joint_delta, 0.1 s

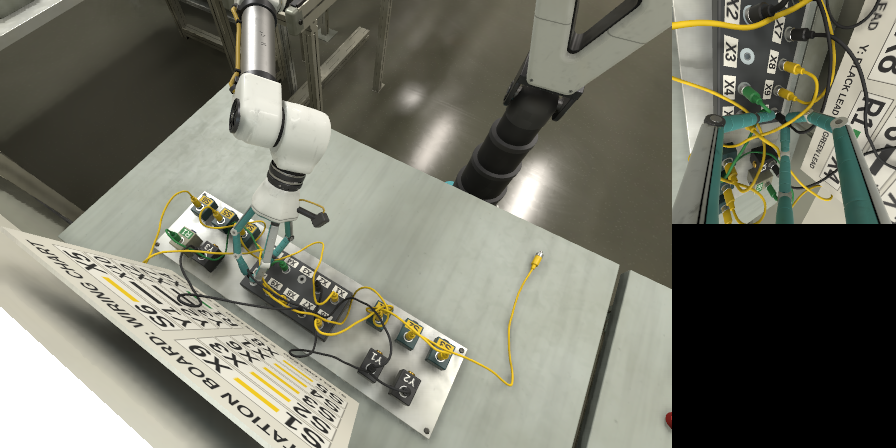R joints 89 68 -98 98 -124 54 -112, 665 -387 82, 62 -12 -78, 70 -36 61, 16, tips 0 -22 199, 10 4 199, -9 7 199. Torso joints 389. Base. Camera 771 -139 688, -40 -22 -89, -46 89 -2

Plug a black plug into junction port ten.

R498500499498499497501498t500500500i500501500m500497500 B500500500
